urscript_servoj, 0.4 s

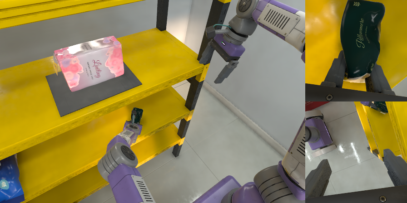R joints -61 18 -81 85 14 83 80, 425 -251 1308, 13 23 -96, 98 -19 8, 94. L joints 2 91 15 59 24 -8 93, 671 -50 804, 62 -37 -69, -66 -73 -19, 35. Torso joints 322. Camera 116 208 1709, 54 -37 -75, -53 -84 4
servoj([-1.0643, 0.3215, -1.4183, 1.4880, 0.2513, 1.4422, 1.3947]) # right
rq_move(0) # right
servoj([0.0391, 1.5966, 0.2547, 1.0217, 0.4239, -0.1479, 1.6269]) # left
rq_move(160) # left
set_torso([0.322])

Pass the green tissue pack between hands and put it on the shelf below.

servoj([-1.0590, 0.3239, -1.4151, 1.4859, 0.2539, 1.4435, 1.3930]) # right
servoj([0.0403, 1.6178, 0.2560, 0.9894, 0.4195, -0.1376, 1.6232]) # left
rq_move(169) # left
